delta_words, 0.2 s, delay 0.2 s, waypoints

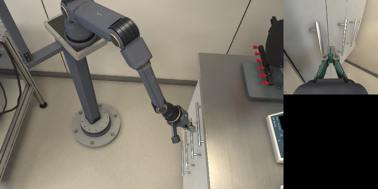R 226 931 453, 64 77 -4, -76 64 5, 0. Camera 1725, 2 83 55, 100 -2 0

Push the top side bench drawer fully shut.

R left 60 up 40 tipaway 0 open 39
